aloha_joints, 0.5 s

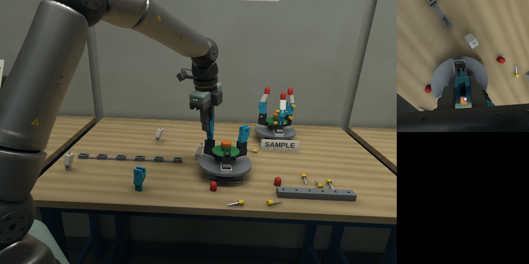R joints -17 26 -10 89 6 56 -100, 610 102 155, 16 4 -99, 95 27 17, 20. Torso joints 461. Base. Camera 19 -498 465, 63 68 -37, 74 -67 3
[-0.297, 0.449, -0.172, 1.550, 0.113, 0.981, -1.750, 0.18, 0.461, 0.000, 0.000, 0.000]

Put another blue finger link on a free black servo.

[-0.295, 0.452, -0.170, 1.563, 0.113, 0.964, -1.751, 0.00, 0.461, 0.000, 0.000, 0.000]
